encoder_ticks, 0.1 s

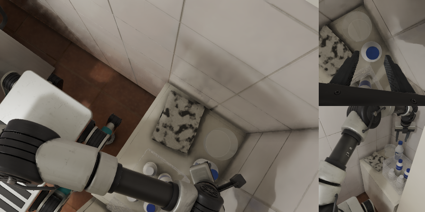R joints 58 58 -23 55 33 59 135, 323 -656 251, 22 -16 -96, -61 -79 0, 58. Torso joints 155. Camera 325 -462 1094, 11 6 -99, 55 -83 1
2707,2708,1785,2676,2421,2717,3579,58,155

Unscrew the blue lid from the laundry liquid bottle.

2709,2740,1790,2658,2428,2699,3580,58,155
